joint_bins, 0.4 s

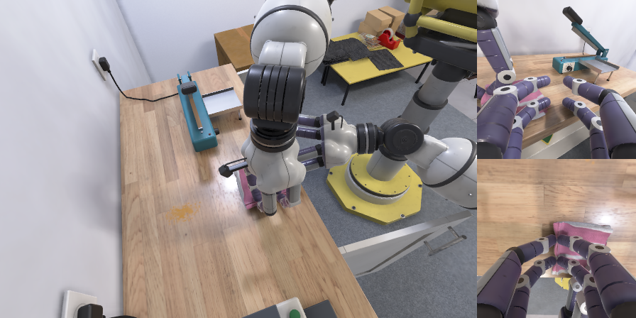R joints 102 -2 -111 36 -66 87 -36, 929 -67 893, 0 0 -100, -33 -94 0, 0, tips 29 -11 236, 29 14 235, -29 13 236, -29 -13 236. L joints 53 19 -64 103 -158 38 -51, 811 -185 907, 62 -74 -24, -75 -66 8, 28, tips 29 27 234, 29 -27 235, -29 -27 235, -29 27 235. Torso joints 530. Camera 1152 144 1469, -34 -51 -79, -76 64 -8

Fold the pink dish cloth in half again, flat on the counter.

129 132 128 134 128 127 130 45 128 94 137 128 169 141 128 170 142 128 86 142 128 128 128 128 128 128 128 36 128 128 128 128 128 128 128 128 128 128 128 128 128
